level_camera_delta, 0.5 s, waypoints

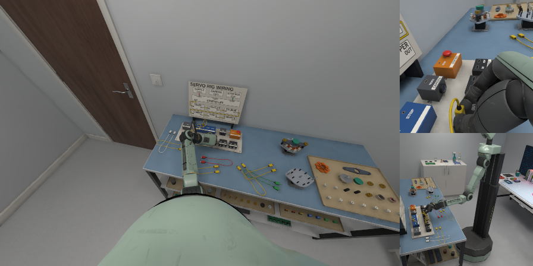R 87 780 620, 19 75 64, 96 -1 -28, 1, tips 21 42 148, 21 71 150, 8 54 76, -14 51 68. Base. Head -8 50. Camera 854, 0 76 65, 100 0 0

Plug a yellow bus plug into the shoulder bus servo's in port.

R498517501498500498499t503530487i506469486m500500500r500500501 B500500500 E501500
